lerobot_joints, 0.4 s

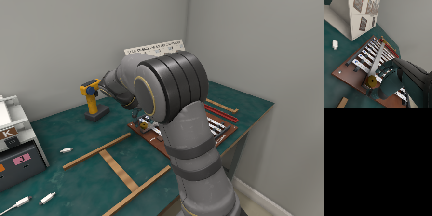R joints -5 20 -15 97 -35 68 106, 461 -161 48, 0 0 -100, -18 -98 0, 46, tips 13 10 104, 18 69 105, 4 69 105. Torso joints 379. Base. Camera 21 172 450, 61 -60 -52, -69 -72 2
{"j1.pos": -4.8, "j2.pos": 20.0, "j3.pos": -14.9, "j4.pos": 97.2, "j5.pos": -34.6, "j6.pos": 68.5, "j7.pos": 105.6, "grip.pos": 58, "thumb_x.pos": 12.5, "thumb_y.pos": 9.7, "thumb_z.pos": 104.1, "index_x.pos": 18.0, "index_y.pos": 69.0, "index_z.pos": 105.3, "middle_x.pos": 3.7, "middle_y.pos": 68.6, "middle_z.pos": 105.4, "t1.pos": 378.7, "forward.pos": 0.0, "left.pos": 0.0, "turn_left.pos": 0.0}

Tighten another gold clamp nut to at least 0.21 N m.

{"j1.pos": -2.9, "j2.pos": 10.2, "j3.pos": -13.8, "j4.pos": 109.8, "j5.pos": -41.0, "j6.pos": 50.1, "j7.pos": 87.6, "grip.pos": 59, "thumb_x.pos": 12.1, "thumb_y.pos": 10.0, "thumb_z.pos": 104.1, "index_x.pos": 17.9, "index_y.pos": 69.0, "index_z.pos": 105.2, "middle_x.pos": 3.7, "middle_y.pos": 69.2, "middle_z.pos": 105.3, "t1.pos": 378.7, "forward.pos": 0.0, "left.pos": 0.0, "turn_left.pos": 0.0}
